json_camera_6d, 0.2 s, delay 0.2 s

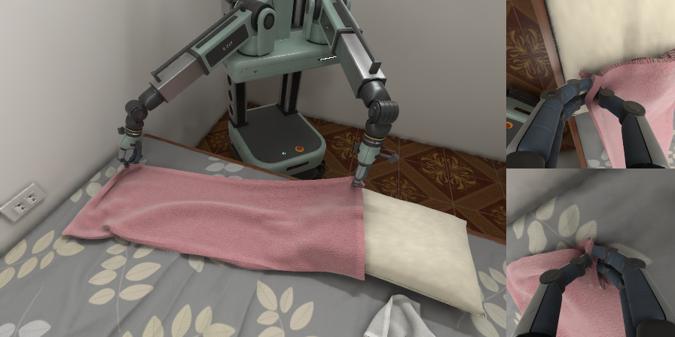R -511 -19 1032, -38 77 51, 50 -30 81, 0, tips 0 -5 146, 12 10 147, -12 10 148. L 347 41 837, -4 80 60, -53 49 -70, 0, tips 0 10 146, 12 -5 147, -12 -4 146. Camera 775, 1 -69 -73
{"right": {"position": [-0.511, -0.019, 1.032], "rotation": [-0.782, -0.561, 0.273, 0.498, -0.297, 0.815], "gripper": 0.000, "thumb": [0.000, -0.005, 0.146], "index": [0.012, 0.010, 0.147], "middle": [-0.012, 0.010, 0.148]}, "left": {"position": [0.347, 0.041, 0.837], "rotation": [0.850, 0.341, -0.402, -0.525, 0.491, -0.695], "gripper": 0.000, "thumb": [0.000, 0.010, 0.146], "index": [0.012, -0.005, 0.147], "middle": [-0.012, -0.004, 0.146]}}

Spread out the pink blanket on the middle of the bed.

{"right": {"position": [-0.510, -0.021, 1.034], "rotation": [-0.782, -0.560, 0.274, 0.499, -0.298, 0.814], "gripper": 0.000, "thumb": [0.000, 0.025, 0.126], "index": [0.012, -0.014, 0.135], "middle": [-0.012, -0.015, 0.135]}, "left": {"position": [0.348, 0.041, 0.837], "rotation": [0.850, 0.340, -0.402, -0.525, 0.492, -0.694], "gripper": 0.000, "thumb": [0.000, -0.022, 0.127], "index": [0.012, 0.020, 0.133], "middle": [-0.012, 0.018, 0.134]}}
